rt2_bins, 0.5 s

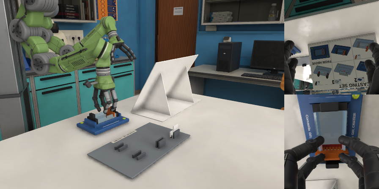R 309 -382 972, 1 0 -100, -49 87 -1, 24, tips 19 -20 147, 18 20 147, -18 21 147, -18 -20 146. L 483 18 1130, 24 -48 -85, 93 35 7, 126, tips 18 74 147, 18 -74 147, -18 -74 147, -18 74 147. Base. Camera 179 -1302 1297, 30 91 -28, 95 -31 0

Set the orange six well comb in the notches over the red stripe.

0 128 129 126 128 128 128 206 128 128 128 128 128 128 128 128 127 128 129 128 128 128 128 128 128 128 0 128 128 128 128 128 128 128 128 128 128 128 128 128 128 128
